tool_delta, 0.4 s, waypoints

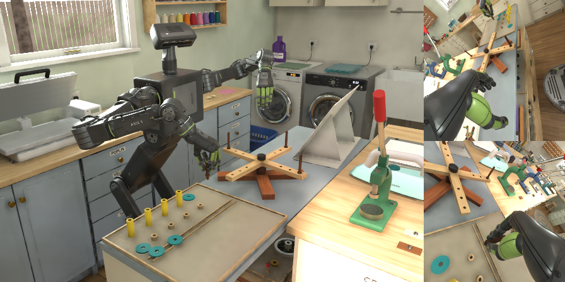R -24 508 1070, 0 100 0, 100 0 -4, 2, tips 15 36 124, 23 51 126, 7 53 125, -10 41 61, -21 40 55. L 220 458 1671, -1 100 0, 12 0 99, 72, tips 15 -3 124, 21 -90 125, 4 -90 126, -12 -91 121, -28 -93 108. Base. Camera 663, -1 36 93, 100 2 0

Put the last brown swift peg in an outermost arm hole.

R586573502500500500498t501506499i500501499m500499499r500500500l500500500 L500500500500500500499t500500501i500500501m500500500r500500500l500500500 B500500500
